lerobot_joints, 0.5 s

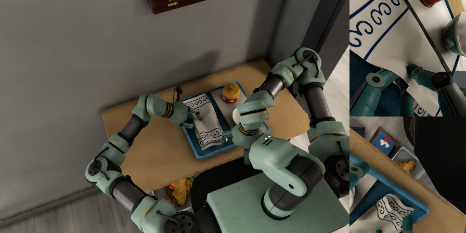R joints 95 22 -76 143 -115 119 161, 270 -81 111, 0 -1 -100, -18 98 -1, 118, tips 0 -67 147, 58 33 147, -58 33 147. L joints 65 32 -66 97 -100 77 -65, 485 -6 42, -11 -74 -67, -10 -66 75, 0, tips 0 7 148, 6 -6 149, -6 -6 149. Torso joints 253. Base. Camera -74 246 1006, 53 -15 -84, -35 -94 -5
{"right_j1.pos": 94.7, "right_j2.pos": 22.3, "right_j3.pos": -76.4, "right_j4.pos": 142.9, "right_j5.pos": -114.8, "right_j6.pos": 118.6, "right_j7.pos": 161.5, "right_grip.pos": 83, "right_thumb_x.pos": 0.0, "right_thumb_y.pos": -66.7, "right_thumb_z.pos": 147.1, "right_index_x.pos": 58.1, "right_index_y.pos": 33.2, "right_index_z.pos": 147.2, "right_middle_x.pos": -58.0, "right_middle_y.pos": 33.0, "right_middle_z.pos": 146.9, "left_j1.pos": 65.0, "left_j2.pos": 31.9, "left_j3.pos": -65.5, "left_j4.pos": 97.3, "left_j5.pos": -100.3, "left_j6.pos": 76.9, "left_j7.pos": -65.1, "left_grip.pos": 0, "left_thumb_x.pos": 0.0, "left_thumb_y.pos": 6.8, "left_thumb_z.pos": 148.4, "left_index_x.pos": 5.9, "left_index_y.pos": -5.5, "left_index_z.pos": 149.1, "left_middle_x.pos": -5.8, "left_middle_y.pos": -5.6, "left_middle_z.pos": 148.5, "t1.pos": 252.6, "forward.pos": 0.0, "left.pos": 0.0, "turn_left.pos": 0.0}

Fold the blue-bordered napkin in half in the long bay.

{"right_j1.pos": 98.2, "right_j2.pos": 21.6, "right_j3.pos": -82.4, "right_j4.pos": 134.8, "right_j5.pos": -114.6, "right_j6.pos": 116.3, "right_j7.pos": 140.0, "right_grip.pos": 59, "right_thumb_x.pos": 0.0, "right_thumb_y.pos": -53.4, "right_thumb_z.pos": 147.1, "right_index_x.pos": 41.5, "right_index_y.pos": 24.3, "right_index_z.pos": 147.2, "right_middle_x.pos": -39.6, "right_middle_y.pos": 22.7, "right_middle_z.pos": 146.9, "left_j1.pos": 65.0, "left_j2.pos": 31.8, "left_j3.pos": -65.6, "left_j4.pos": 97.2, "left_j5.pos": -100.3, "left_j6.pos": 76.9, "left_j7.pos": -65.2, "left_grip.pos": 10, "left_thumb_x.pos": 0.0, "left_thumb_y.pos": -11.4, "left_thumb_z.pos": 138.3, "left_index_x.pos": -15.4, "left_index_y.pos": 8.5, "left_index_z.pos": 134.1, "left_middle_x.pos": 13.6, "left_middle_y.pos": 8.1, "left_middle_z.pos": 134.0, "t1.pos": 252.6, "forward.pos": 0.0, "left.pos": 0.0, "turn_left.pos": 0.0}
